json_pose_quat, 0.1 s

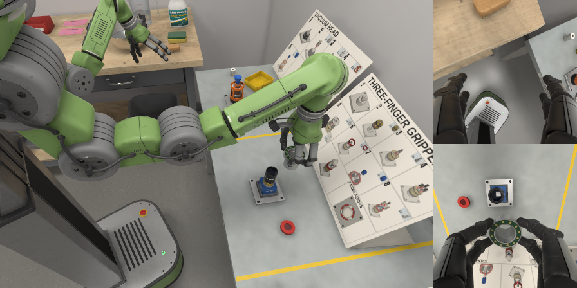R 561 -366 156, 1 0 -100, 43 90 0, 37, tips 19 -25 146, 18 28 146, -18 29 146, -18 -28 146. L 458 353 138, 35 -3 -94, 59 -77 25, 126, tips 18 74 147, 18 -74 147, -18 -74 147, -18 74 147. Base. Camera 152 -595 690, 36 54 -76, 83 -56 0
{"right": {"position": [0.561, -0.366, 0.156], "rotation": [0.007, 0.219, 0.976, -0.001], "gripper": 0.037, "thumb": [0.019, -0.025, 0.146], "index": [0.018, 0.028, 0.146], "middle": [-0.018, 0.029, 0.146], "ring": [-0.018, -0.028, 0.146]}, "left": {"position": [0.458, 0.353, 0.138], "rotation": [0.074, 0.926, 0.334, 0.162], "gripper": 0.126, "thumb": [0.018, 0.074, 0.147], "index": [0.018, -0.074, 0.147], "middle": [-0.018, -0.074, 0.147], "ring": [-0.018, 0.074, 0.147]}, "base": [0.000, 0.000, 0.000]}

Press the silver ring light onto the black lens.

{"right": {"position": [0.521, -0.358, 0.180], "rotation": [0.002, 0.206, 0.978, 0.004], "gripper": 0.023, "thumb": [0.018, -0.003, 0.137], "index": [0.018, -0.005, 0.133], "middle": [-0.018, -0.005, 0.133], "ring": [-0.018, 0.005, 0.133]}}
